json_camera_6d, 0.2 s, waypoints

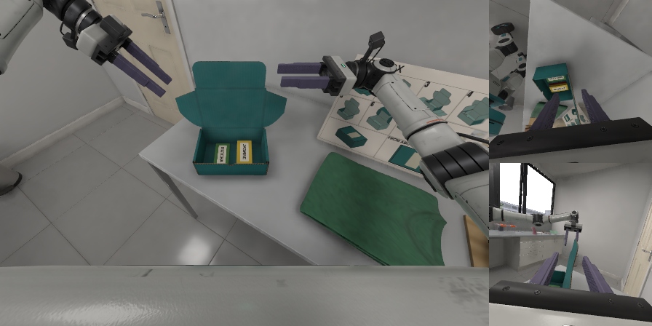R 107 -241 446, -100 0 -1, -1 -81 58, 61. L -236 -226 474, 62 46 64, 1 -81 58, 57. Base. Head 0 54. Camera 491, 0 -58 -81
{"right": {"position": [0.107, -0.241, 0.446], "rotation": [0.003, -0.584, -0.812, -0.006, -0.812, 0.584], "gripper": 0.061}, "left": {"position": [-0.236, -0.226, 0.474], "rotation": [-0.788, 0.353, 0.504, 0.009, -0.812, 0.583], "gripper": 0.057}, "base": [0.000, 0.000, 0.000], "head": [0.001, 0.948]}

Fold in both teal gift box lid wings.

{"right": {"position": [0.107, -0.243, 0.446], "rotation": [0.001, -0.582, -0.813, -0.001, -0.813, 0.582], "gripper": 0.061}, "left": {"position": [-0.236, -0.226, 0.473], "rotation": [-0.788, 0.353, 0.504, 0.009, -0.812, 0.583], "gripper": 0.057}, "base": [0.000, 0.000, 0.000], "head": [-0.001, 0.948]}
